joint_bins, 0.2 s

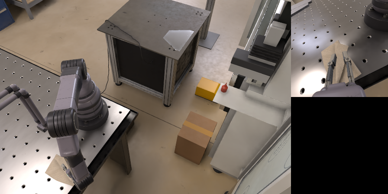R joints 51 68 102 -33 63 -7, 113 -291 62, -79 19 -58, 23 97 0, 20. Camera 631 -466 1043, -32 54 -78, 87 49 -1

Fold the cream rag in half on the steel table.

134 128 131 136 124 131 62
